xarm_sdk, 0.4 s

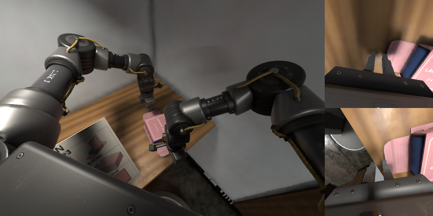R 336 54 25, -1 0 -100, 72 70 -1, 20. L 559 270 23, 1 1 -100, -71 -70 -1, 20. Base. Head 20 50. Camera 122 27 624, 60 22 -77, 34 -94 0
right.set_servo_cartesian([336.3, 54.2, 25.2, -179.5, -0.2, 134.3])
right.set_gripper_position(157)
left.set_servo_cartesian([558.7, 269.9, 22.9, -179.5, 0.0, -45.3])
left.set_gripper_position(156)
base.move(0.0, 0.0, 0.0)
head.move(20.0, 50.4)

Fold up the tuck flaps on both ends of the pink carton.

right.set_servo_cartesian([332.0, 50.0, 26.2, -180.1, -0.2, 134.2])
right.set_gripper_position(169)
left.set_servo_cartesian([564.2, 274.5, 25.2, -180.1, 0.1, -45.4])
left.set_gripper_position(169)
